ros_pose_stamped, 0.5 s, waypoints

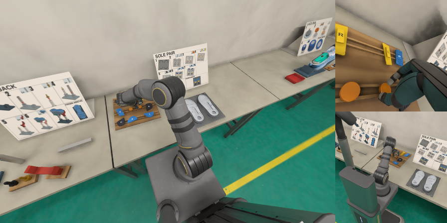R 531 123 27, 1 0 -100, 70 -72 0, 11, tips 13 22 104, 13 56 105, 5 37 55. Base. Head -23 54. Camera 7 131 642, 54 -23 -81, -39 -92 0
pose: {position: {x: 0.5311, y: 0.1234, z: 0.0272}, orientation: {x: -0.926, y: -0.377, z: -0.005, w: 0.001}}
gripper: {position: 0.0115}
thumb: {thumb_x: 0.0130, thumb_y: 0.0222, thumb_z: 0.1043}
index: {index_x: 0.0126, index_y: 0.0557, index_z: 0.1052}
middle: {middle_x: 0.0054, middle_y: 0.0368, middle_z: 0.0552}
base: {forward: 0.0000, left: 0.0000, turn_left: 0.000}
head: {pan: -0.398, tilt: 0.951}

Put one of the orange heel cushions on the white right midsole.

pose: {position: {x: 0.5316, y: 0.1232, z: 0.0391}, orientation: {x: -0.926, y: -0.377, z: -0.004, w: 0.001}}
gripper: {position: 0.0000}
thumb: {thumb_x: 0.0130, thumb_y: 0.0293, thumb_z: 0.1031}
index: {index_x: 0.0138, index_y: 0.0486, index_z: 0.1040}
middle: {middle_x: 0.0054, middle_y: 0.0378, middle_z: 0.0541}
base: {forward: 0.0000, left: 0.0001, turn_left: 0.000}
